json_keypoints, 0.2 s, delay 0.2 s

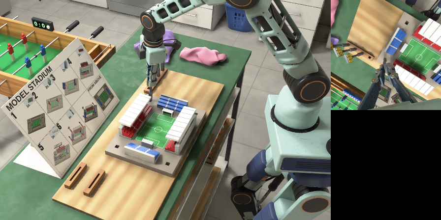R 504 -197 152, 7 -14 -99, -42 89 -16, 9. Base. Camera 379 912 1016, 5 -74 -67, -100 -7 0
{"arm": {"points": [495.3, -180.8, 270.1, 509.9, -210.4, 153.9, 497.6, -184.6, 149.3]}, "base": [0.0, 0.0, 0.000]}

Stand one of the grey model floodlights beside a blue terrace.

{"arm": {"points": [503.3, -197.6, 270.4, 512.5, -214.5, 151.5, 503.9, -196.5, 150.0]}, "base": [-0.1, 0.0, 0.000]}
